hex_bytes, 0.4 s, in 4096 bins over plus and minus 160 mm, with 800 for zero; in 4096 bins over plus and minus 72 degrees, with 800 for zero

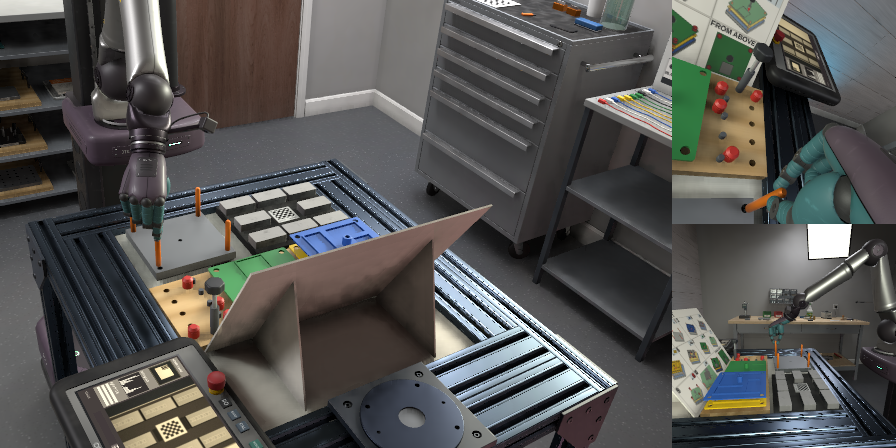R -251 696 1031, 1 100 -2, 10 -3 -99, 0, tips 16 37 124, 16 56 125, 7 45 62, -10 43 56, -22 42 51. Base. Camera 1643, 5 53 84, 100 -9 0

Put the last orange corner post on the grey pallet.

8047F58187EC813802FFF800800800800800800800800800800800800800800800800800800
